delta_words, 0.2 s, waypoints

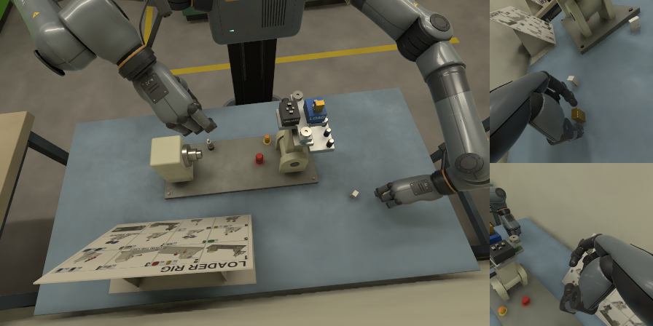R -105 405 277, 34 93 16, 43 0 -90, 17, tips 17 23 107, 26 69 109, 6 44 75, -13 40 66. L 391 719 194, -4 100 0, 98 4 18, 18, tips 17 -22 123, 26 -70 125, 6 -44 75, -13 -40 67. Base. Camera 752, -5 92 40, 100 5 0

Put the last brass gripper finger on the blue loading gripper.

R up 1 away 1 tipaway 0 open 1t500500500i500500500m500500499r500500500 L down 4 cw 1 open 1t500500500i500500500m500500500r500500500 B500500500
